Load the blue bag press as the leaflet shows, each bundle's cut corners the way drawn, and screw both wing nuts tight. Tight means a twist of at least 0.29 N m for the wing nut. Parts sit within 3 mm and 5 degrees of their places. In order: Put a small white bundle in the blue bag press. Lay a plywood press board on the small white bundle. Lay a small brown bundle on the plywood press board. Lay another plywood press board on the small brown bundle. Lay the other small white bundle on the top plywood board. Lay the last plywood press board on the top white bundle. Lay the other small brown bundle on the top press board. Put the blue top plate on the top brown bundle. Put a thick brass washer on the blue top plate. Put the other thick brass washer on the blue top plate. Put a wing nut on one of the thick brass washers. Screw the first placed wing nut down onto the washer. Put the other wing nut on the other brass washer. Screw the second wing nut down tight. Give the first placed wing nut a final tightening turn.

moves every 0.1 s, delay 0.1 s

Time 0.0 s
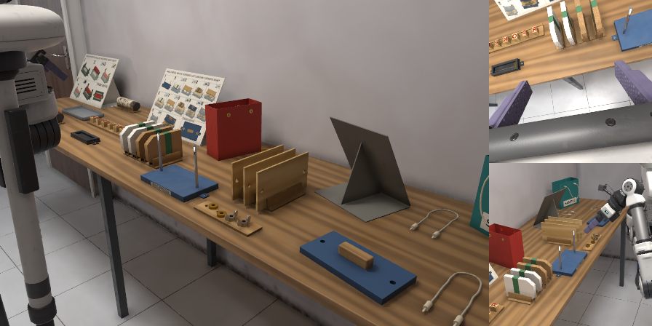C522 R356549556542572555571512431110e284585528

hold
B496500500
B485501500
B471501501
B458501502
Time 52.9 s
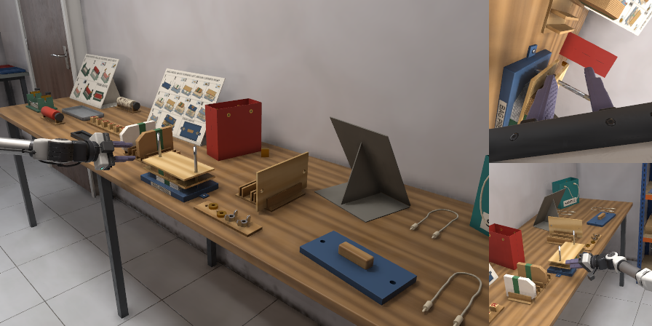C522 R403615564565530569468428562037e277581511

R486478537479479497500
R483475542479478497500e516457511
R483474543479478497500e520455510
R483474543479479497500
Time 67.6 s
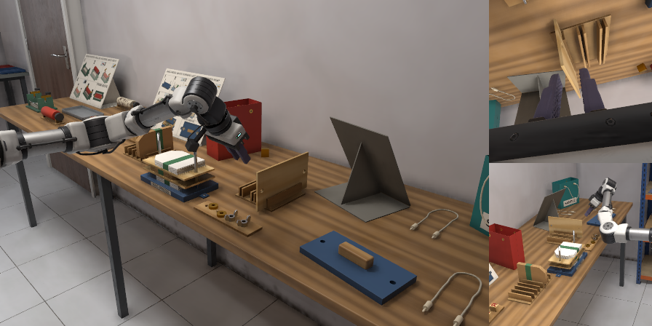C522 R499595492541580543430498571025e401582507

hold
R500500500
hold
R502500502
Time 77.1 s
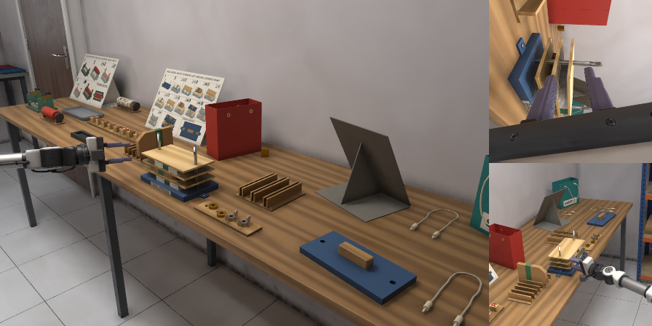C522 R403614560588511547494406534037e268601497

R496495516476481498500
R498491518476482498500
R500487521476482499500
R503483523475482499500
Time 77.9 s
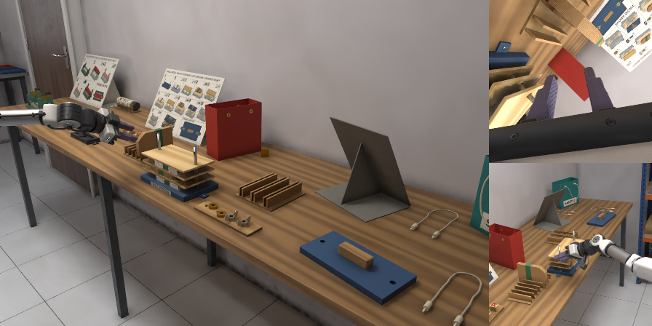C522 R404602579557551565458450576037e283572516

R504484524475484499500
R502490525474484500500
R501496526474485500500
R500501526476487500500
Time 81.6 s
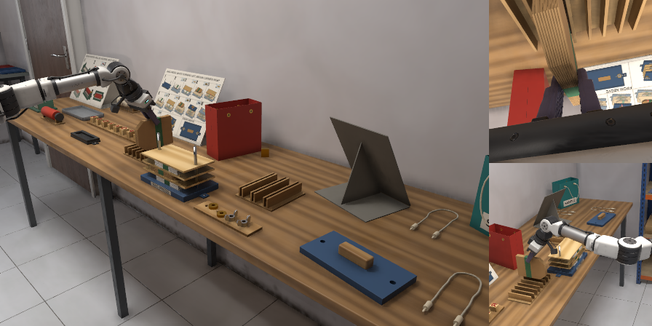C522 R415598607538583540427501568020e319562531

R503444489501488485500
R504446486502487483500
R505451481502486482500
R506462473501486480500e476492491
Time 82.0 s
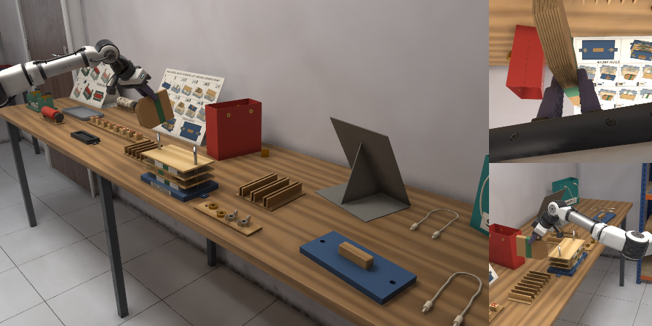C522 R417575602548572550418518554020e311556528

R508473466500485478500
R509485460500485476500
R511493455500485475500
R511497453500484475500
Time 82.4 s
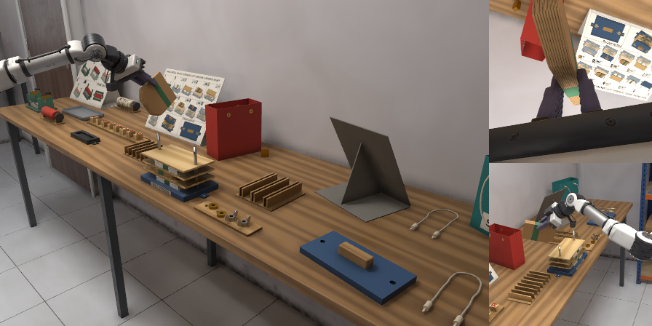C522 R420565587557554562418545536020e301557525

R510497452500484475500
R510497452500484474500
R509497453500484474500
R509499454500484475500e531523512
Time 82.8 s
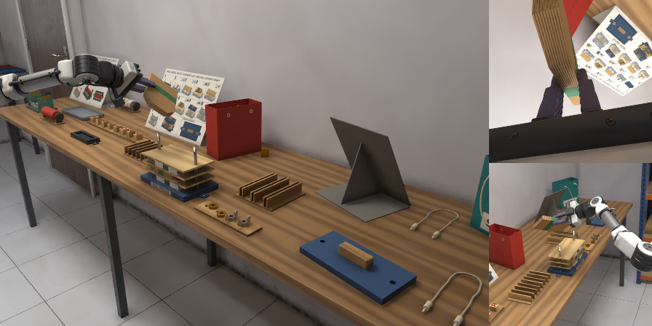C522 R424563565557531576435573520020e304570528

R508503456501484476500e538521513
R505512462500485478500
R503522468499486480500
R500533475499487482500e536549503
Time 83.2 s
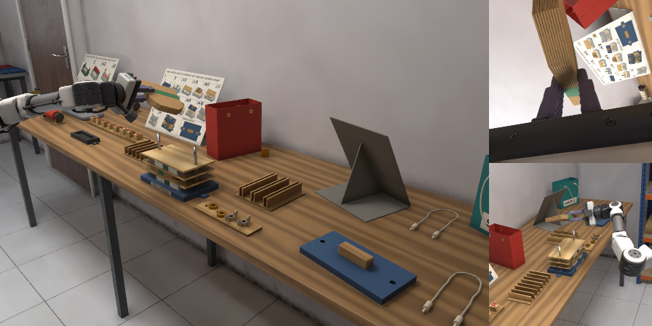C522 R427566548547512587461592508020e320580532

R499541480500488484500e534570494
R498547483499489485500e529582483
R498548484499489486500e523581474
R498543485499490487500e517571469
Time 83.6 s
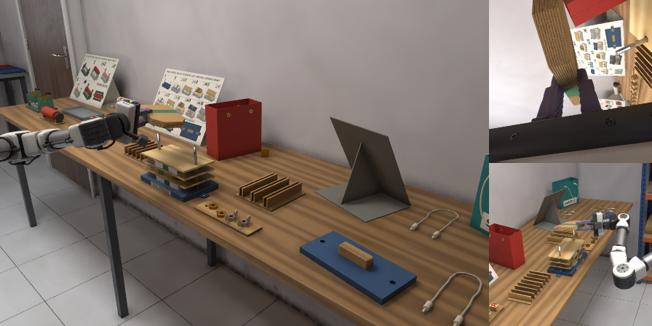C522 R426583539535503594484599503020e332612526

R498537486500492489500e512558467
R498527490500494492500e506541474
R499516494500496495500e504525482
R499507497500498497500
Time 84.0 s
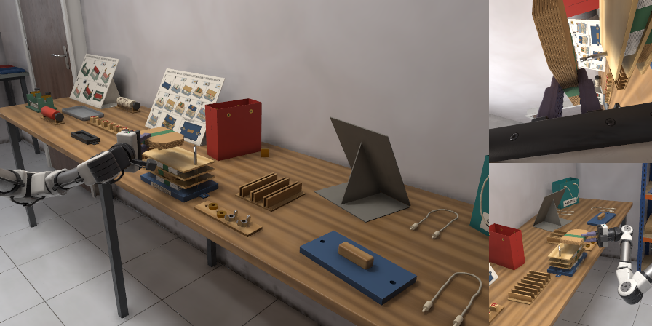C522 R425596533525499597499600501020e336630515

hold
R500500500
hold
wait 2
R507505506e502508494
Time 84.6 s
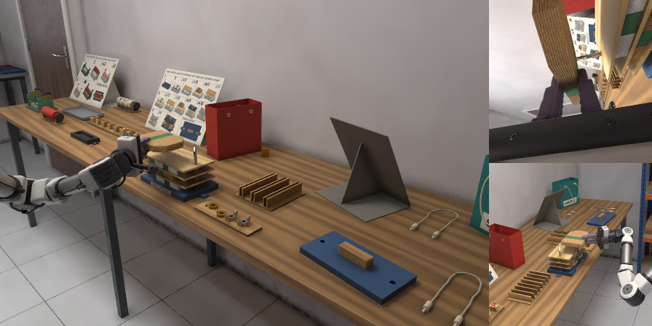C522 R425598533524499597500600501020e336631514

R513511512e504516486
R514518513e502521481
R510521510e499522479
R505522505e496523477
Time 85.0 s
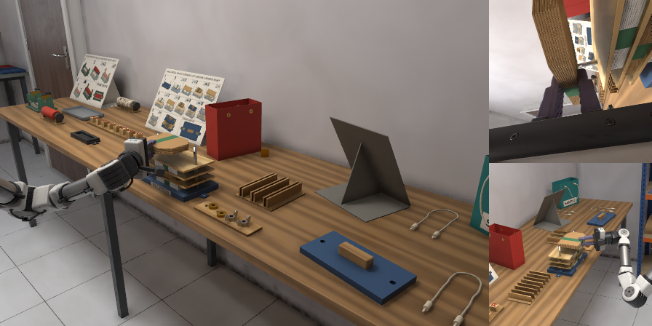C522 R430603537523499597500600501020e337639507

R500519500e494522475
R497514498e494517479
R497509497e496512484
Re498507491
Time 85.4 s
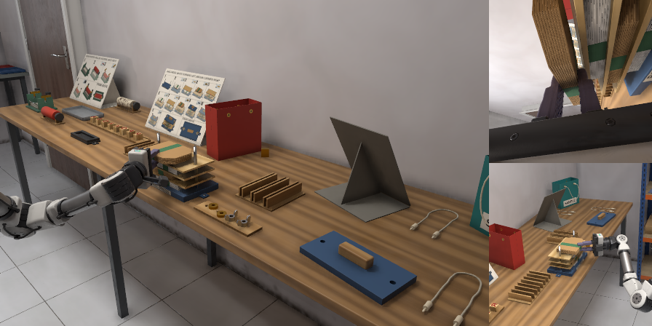C522 R430609538524497597502600503020e334647499

R499508499498499502514
R499508499497499503511
hold
hold
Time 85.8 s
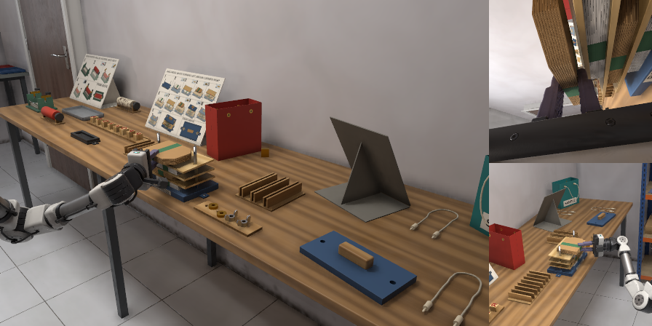C522 R430609538524495597502600504020e334647498

hold
hold
R498511498496500503500
R496511495494503504500
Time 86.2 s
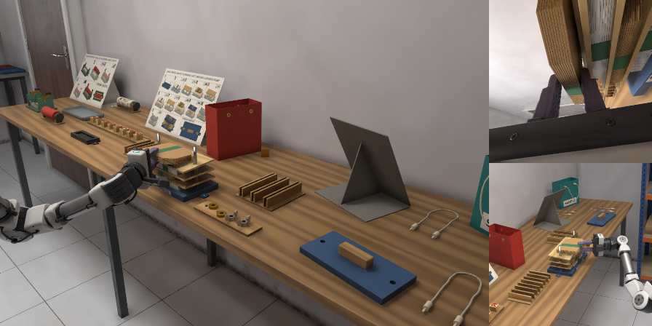C522 R430608537524494597502600505027e334647498

R493512491491506505511
R490507485489511507500
R489498486488516507500e472494502
R494494492486521508500e472488509
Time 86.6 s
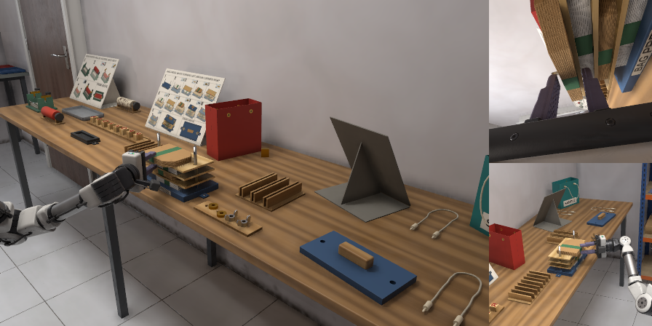C522 R427611533536507593495600494031e325647497

R500491499485523509500e476483515
R503489502486522508500e481480518
R503489502488520507500e485479519
R505493503492514504500e492484515
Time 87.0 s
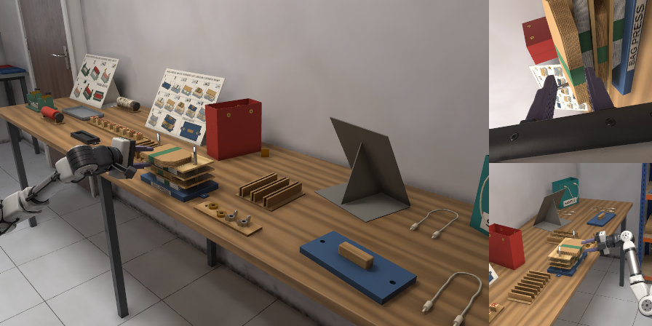C522 R427607533560530574479595478038e317639504

R506497505495507502500
R507499506
R506500506
hold
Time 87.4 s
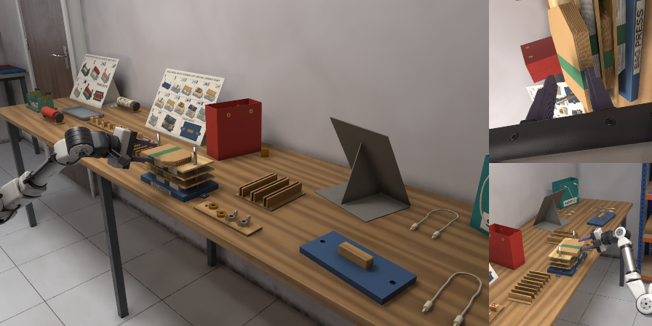C522 R429606535566537566473593475038e317636507

R501500501
hold
hold
R502500502
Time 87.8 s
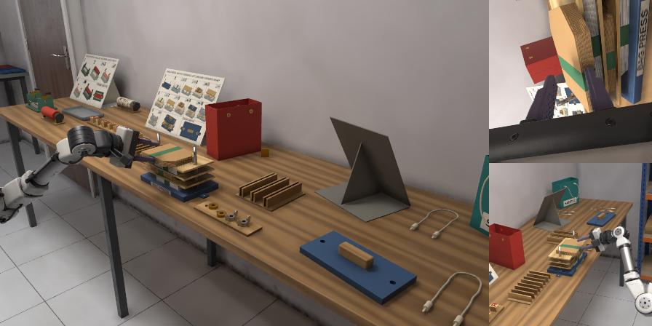C522 R430606535566537566473593475038e318636507

R505500505
R508501507
R510501508
R509500508e504495505
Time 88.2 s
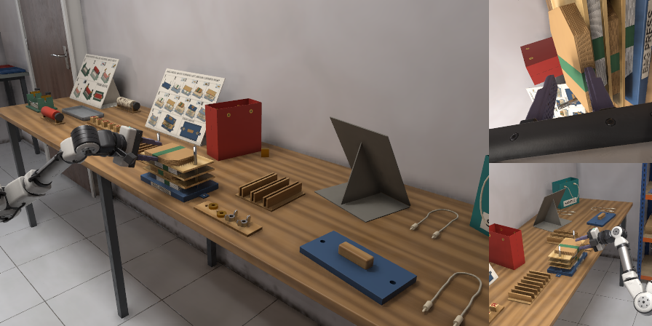C522 R433606538566537566473593475038e320636509

R507500506
R503500503
hold
hold
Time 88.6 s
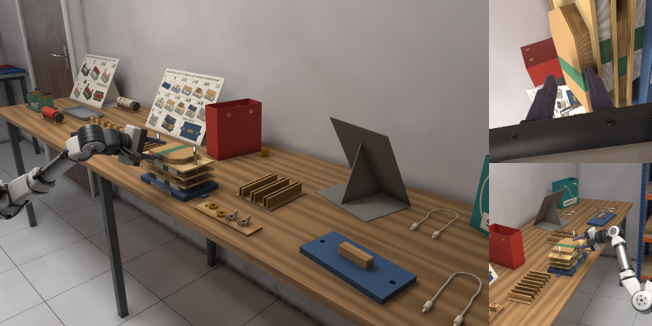C522 R434606540566537566473593475038e321634510

R499498497500501500500
R498496493501502501540
R502493483502504504540
R509490473503506508540e514482518
R520489463505510513540e527472527
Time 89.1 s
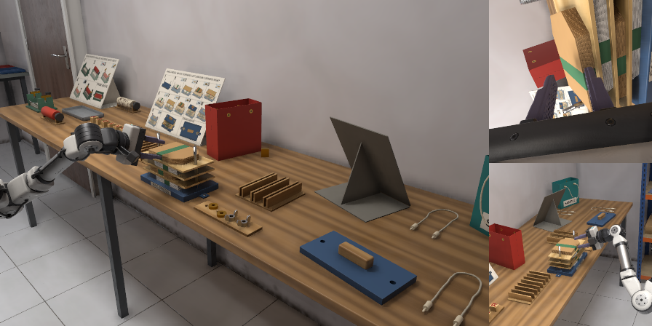C522 R435604534567538564469592478038e323631513

R528489456507513516540e539465530
R533490452507515517540e549461527
R535490452507516518533e555459521
R536491451508516519500e559458515
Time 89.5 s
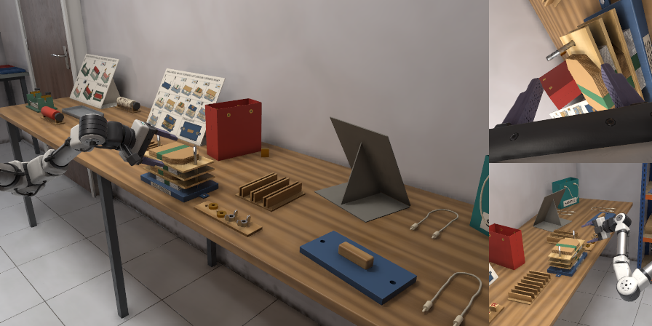C522 R447599516568548555445584495078e343615525

R535491451508516519500e561458507
R535491451508516518500e561460499
R534492451508516518500e560461492
R534493450508516519500e556448490
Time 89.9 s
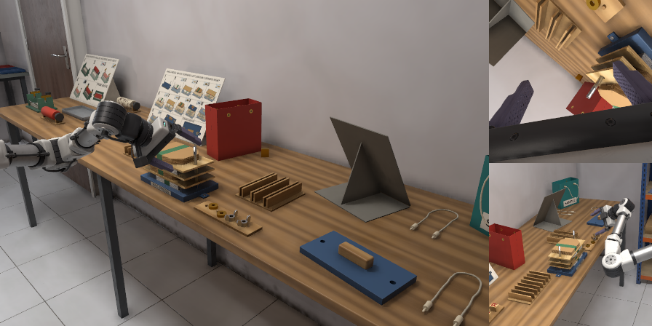C522 R462595495565560546426564519106e369597525

R534494450509517519500e549434488
R533494451509517518500e547438479
R533496451509516519500
R533497451509516519500e546455462
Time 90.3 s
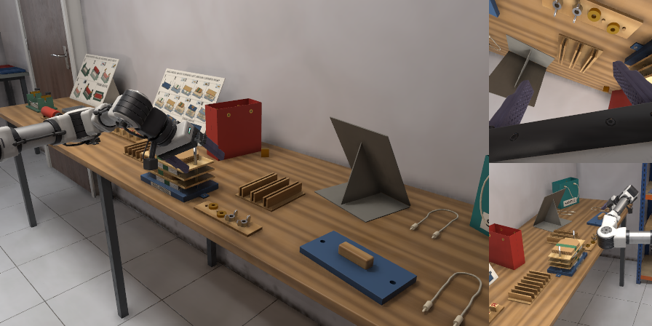C522 R476593474556572541419538545106e391573516

R532497452509517518500e542461458
R529494457508515516500e537474457
R526496462507513515500e533484457
R519498473505510511500
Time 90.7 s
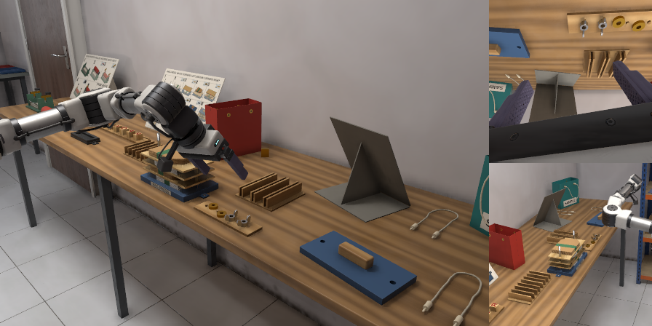C522 R490591454545580540425509566106e408560497

R512498483503506506500
R505500493501503502500
hold
R500500500500500500500
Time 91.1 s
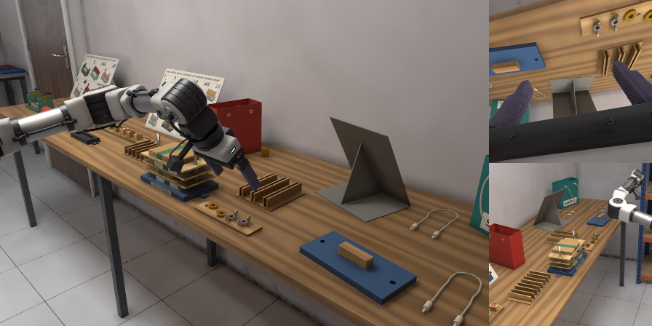C522 R494590448541582540430500571106e411559492

R500500500
hold
hold
B501495497
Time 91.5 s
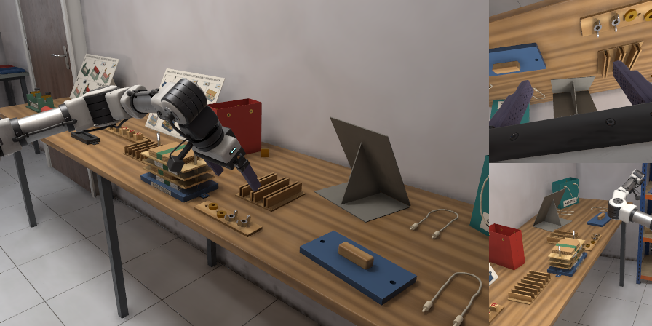C522 R494590448541582540430500571106e411559492

B501487491
B501478484
B500470479
B500465476
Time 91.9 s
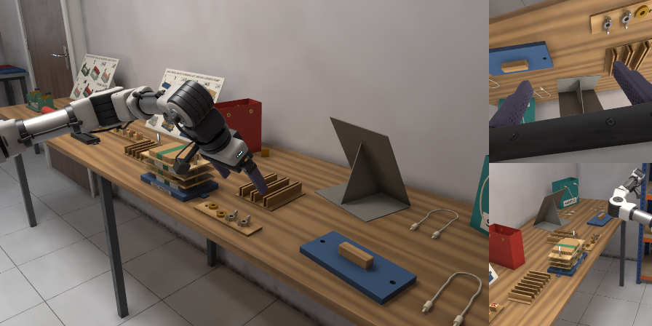C522 R502590439542582539432500574106e423559484

B500464474
B500466475
B500469478
B501475483
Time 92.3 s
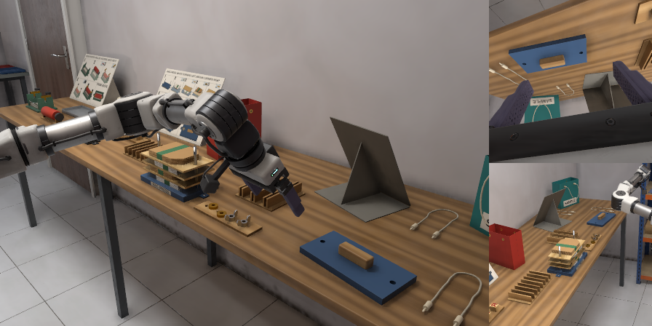C522 R518590417545582536438500578106e442559467

B501484488
B500493494
hold
hold
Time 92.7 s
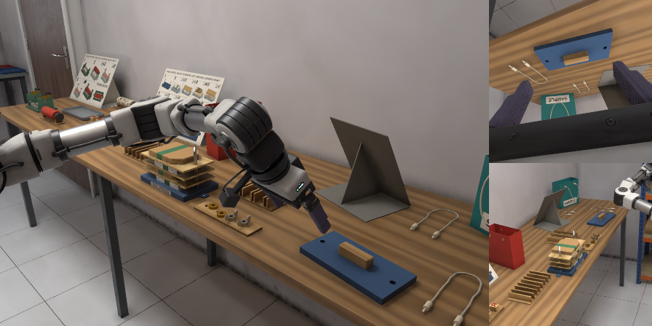C522 R524590408546582534440500580106e448559462

hold
hold
hold
R504503503
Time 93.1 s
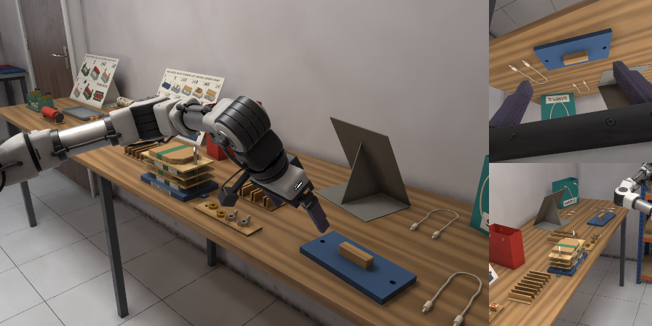C522 R524590408546582534440500580106e447559463

R509508507
R517516513
R524522518501500499500
R530527522e501513502
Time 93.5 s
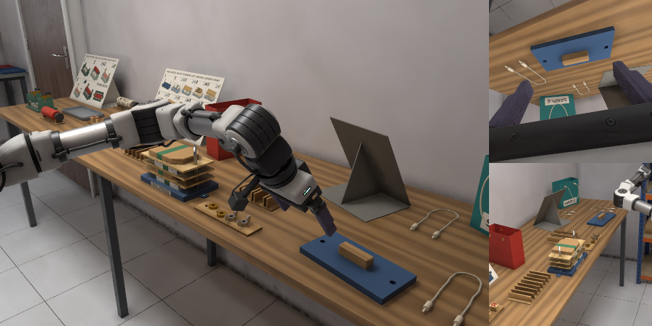C522 R530596413546582535440499580106e448563463

R533532525e502514500
R534534526e503517498
R533535526499500500500e503518497
R530532524e503517496
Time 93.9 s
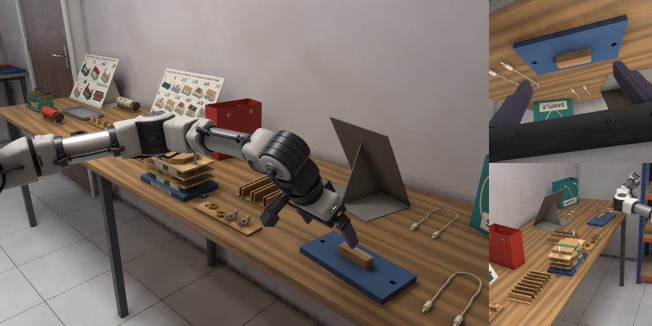C522 R545610424546582535440499580106e449570462

R526528520e504516494
R518520514e503511495
R511513509e503507496
R505506504e502504498
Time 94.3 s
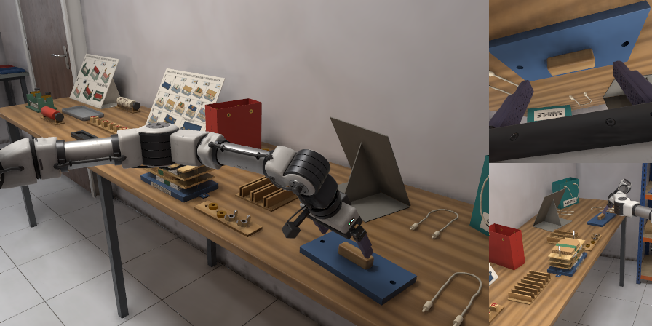C522 R553620431546582535440499580106e450575460

R502501501e500501500
Re501499500
hold
hold
hold
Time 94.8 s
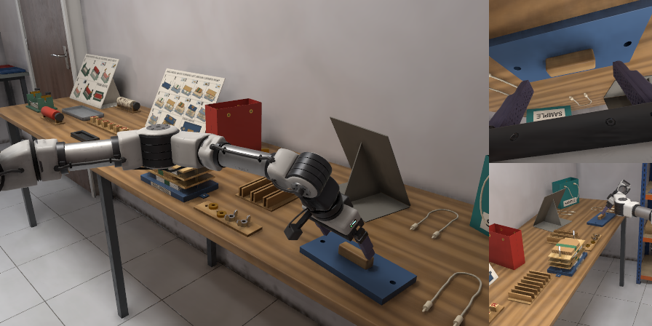C522 R553620431546582535440500580106e450575460

hold
R499500499
hold
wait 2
R510504507
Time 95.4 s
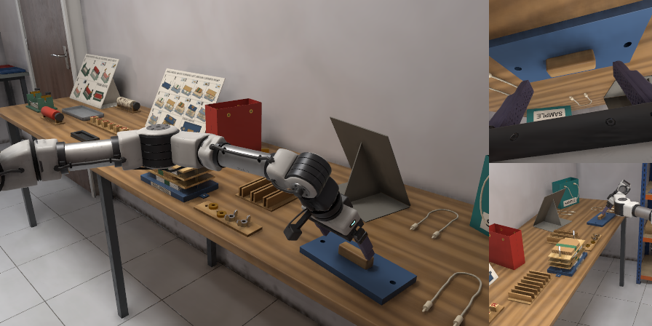C522 R553620431546582535440500580106e450575460

R519508514499500500500
R520514516
R517517513
R510518508
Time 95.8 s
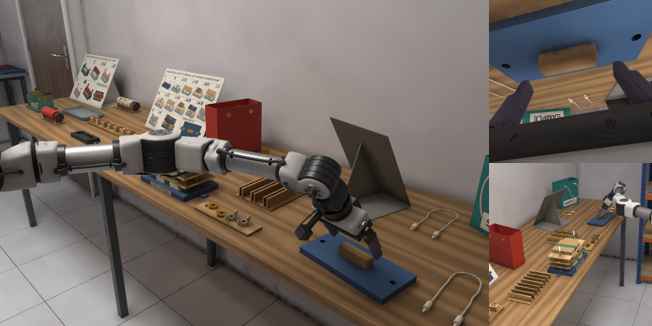C522 R561625437546582534440500580106e452578456

R504517503
R500513500
R497510498e500501502
R497505498
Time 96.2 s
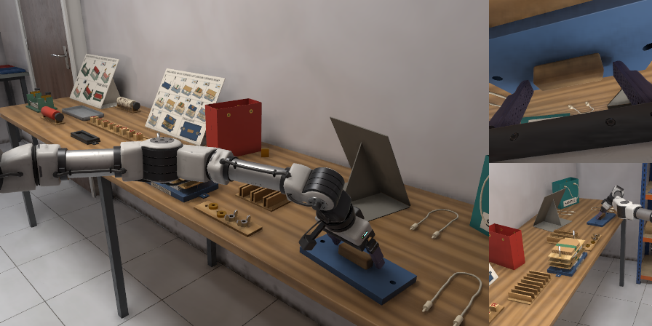C522 R561631437546582534440500580106e452581455

R499501499
hold
R500500500500500500460
R500500500500500500460
R500500500500500500460
hold
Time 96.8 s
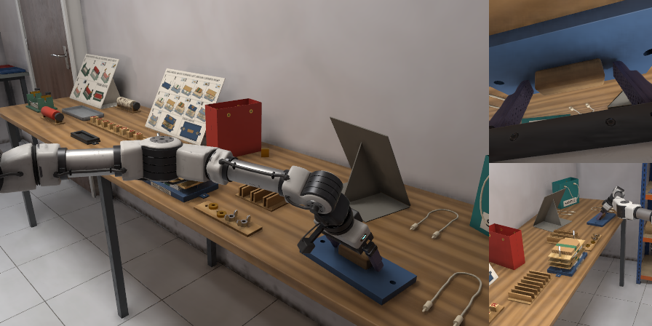C522 R561631437546582534440500580106e452580455

hold
R500500500500500500460
R500500500500500500460
R500500500500500500490
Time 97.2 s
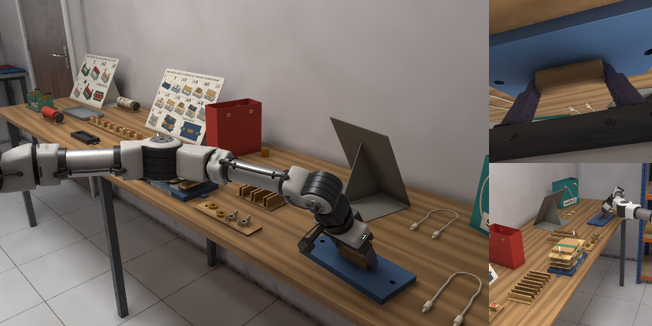C522 R561631437546582534441500580080e452580455

R500500500500500500490
R500500500500500500490
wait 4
R500497500
R500492501
R499484501
R497477502
R492472507501500500500
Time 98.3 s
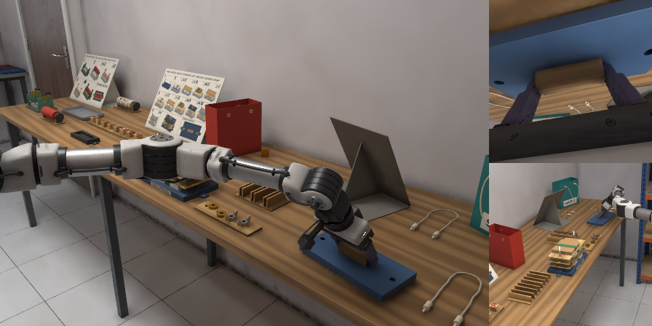C522 R561627437546582534440500580080e451578457

R485471514
R478472521501500500500e486486532
R472474526501499500500e480485538
R468476529501499500500e478486539
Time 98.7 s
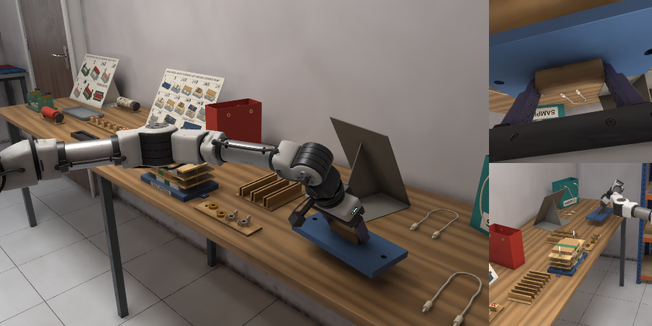C522 R554616444546582535440499580080e446572469

R467476530502499501500e475487537
R467475531e474487535
R466476530502499500500e473489533
R466475531502499500500e470488532
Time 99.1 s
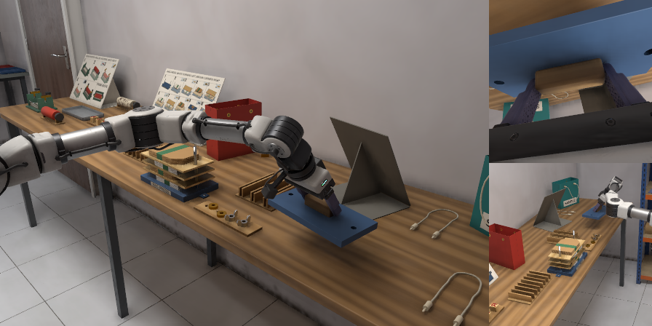C522 R539606457545581537439497580080e434567485

R467475531e471486528
R467476531501500501500
R466477531502499501500
R466480531e466491524
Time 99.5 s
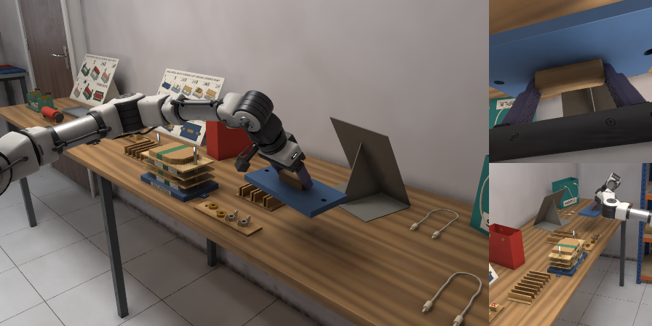C522 R525596470544581539439495579080e421563496

R466484532e465494523
R465489534500498500500e462499523
R464493535e459500522
R464496535499498500500e458502520
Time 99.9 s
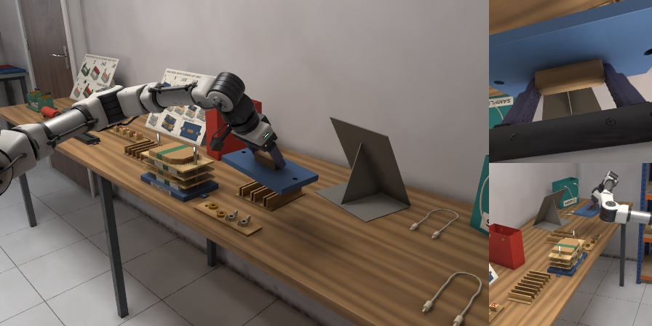C522 R510591484543580541437494578080e405561506

R464496535499498500500e457503518
R464497535499498500500e456505516
R464497535499498500500e457506513
R464496535499498500500e458505510
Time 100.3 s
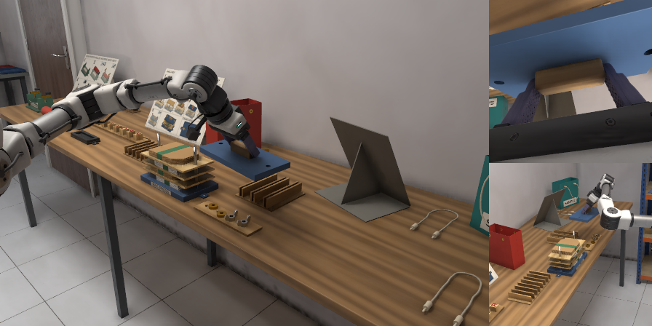C522 R495590499543581540436496576080e387563512

R464496535499498500500e457505508
R464496535499498499500e457507506
R464497535499498500500e458509504
R464497535499498500500e461506501
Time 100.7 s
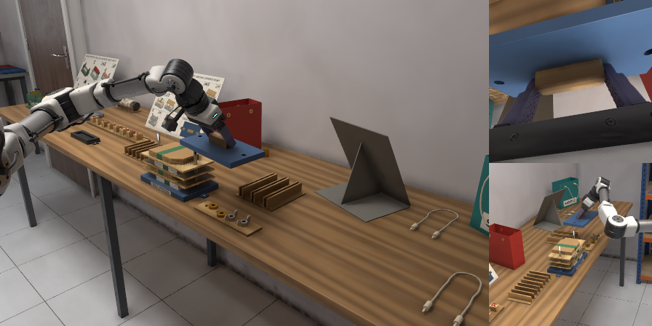C522 R479589514542582540434498575080e368567515

R464497535499498500500e462506499
R464497535499498500500e461508498
R464496535499498499500e463507496
R464496535499498500500e465507495
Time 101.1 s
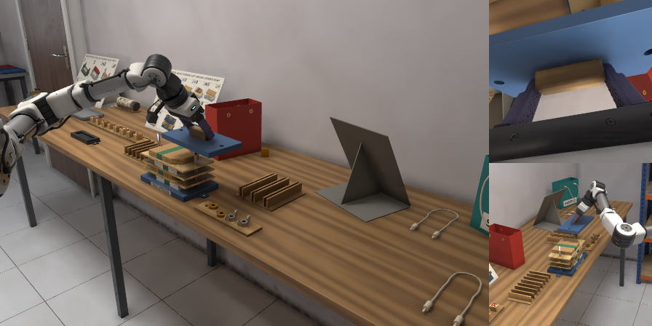C522 R464588529541582539432499573080e352570514

R464498534499498500500e469508494
R468497531499498500500e474505494
R472497526499498500500e478504494
R479497519e486503496
